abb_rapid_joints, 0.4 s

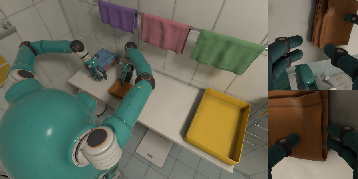R joints 96 15 -73 51 -79 98 -130, 473 36 899, -35 -1 -94, 93 9 -35, 39, tips 0 -29 145, 12 27 147, -12 27 147. L joints 56 73 -40 129 -89 68 -14, 385 143 952, 11 -48 -87, 18 -85 49, 30, tips 0 24 145, 12 -23 147, -12 -23 147. Torso joints 469. Base. Camera -14 -412 1667, 48 37 -79, 58 -81 -2
T_ROB_R: MoveAbsJ [95.7,15.2,-73.3,50.7,-78.8,98.0,-130.4], vmax, fine, tool0;
T_ROB_R: g_MoveTo 39.3;
T_ROB_R: Set_thumb [0.0,-29.1,145.3];
T_ROB_R: Set_index [11.5,27.3,146.7];
T_ROB_R: Set_middle [-11.5,27.4,146.8];
T_ROB_L: MoveAbsJ [56.4,73.1,-40.4,128.6,-89.1,67.7,-13.7], vmax, fine, tool0;
T_ROB_L: g_MoveTo 29.9;
T_ROB_L: Set_thumb [0.0,24.2,145.5];
T_ROB_L: Set_index [11.5,-22.9,146.8];
T_ROB_L: Set_middle [-11.5,-22.7,146.8];
Set_torso [469.1];
Set_base [0.0,0.0,0.0];

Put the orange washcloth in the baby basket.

T_ROB_R: MoveAbsJ [95.1,16.8,-73.6,54.8,-80.0,96.0,-128.3], vmax, fine, tool0;
T_ROB_R: g_MoveTo 53.2;
T_ROB_R: Set_thumb [0.0,-36.0,145.3];
T_ROB_R: Set_index [11.5,34.3,146.7];
T_ROB_R: Set_middle [-11.5,34.4,146.8];
T_ROB_L: g_MoveTo 29.7;
T_ROB_L: Set_thumb [0.0,24.3,145.5];
T_ROB_L: Set_index [11.5,-22.6,146.7];
T_ROB_L: Set_middle [-11.5,-22.8,146.8];
